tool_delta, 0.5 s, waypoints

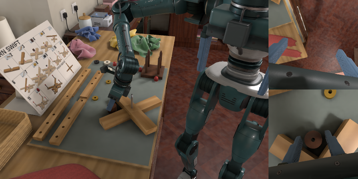R -98 595 707, -37 93 8, 22 0 98, 51. L 185 229 355, 0 100 0, 74 0 -67, 110. Base. Camera 645, 0 59 80, 100 0 0

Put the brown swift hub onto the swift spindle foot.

R495500515500500501460 L500500500 B500500500
